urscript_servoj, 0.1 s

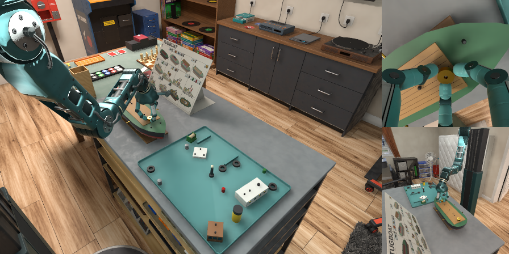R joints -34 20 80 -8 -61 -167, 488 258 936, 0 0 -100, -92 -39 0, 25, tips 0 -21 152, 19 11 152, -16 9 152. Torso joints 828. Base. Camera 42 -527 1586, 52 58 -63, 75 -67 0
servoj([-0.5920, 0.3529, 1.4016, -0.1401, -1.0726, -2.9219])
rq_move(213)
set_thumb([0.000, -0.021, 0.152])
set_index([0.019, 0.011, 0.152])
set_middle([-0.016, 0.009, 0.152])
set_torso([0.828])
set_base([0.000, 0.000, 0.0000])

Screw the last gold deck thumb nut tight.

servoj([-0.6323, 0.3704, 1.3708, -0.3379, -1.1329, -2.6038])
rq_move(217)
set_thumb([0.000, -0.019, 0.151])
set_index([0.015, 0.009, 0.151])
set_middle([-0.013, 0.007, 0.150])
set_base([0.000, 0.000, 0.0002])
